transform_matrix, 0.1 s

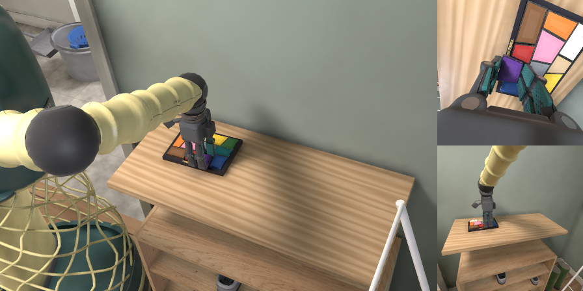R 614 -56 43, 0 0 -100, 35 94 0, 43. Base. Camera 840 -1040 1076, -12 70 -71, 99 8 -10
matrix: -0.938 0.348 0.000 0.614 0.348 0.938 0.000 -0.056 0.000 0.000 -1.000 0.043; gripper: 0.043
base: 0.000 0.000 0.000

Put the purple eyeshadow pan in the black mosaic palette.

matrix: -0.938 0.347 0.000 0.614 0.347 0.938 0.000 -0.057 0.000 0.001 -1.000 0.042; gripper: 0.039
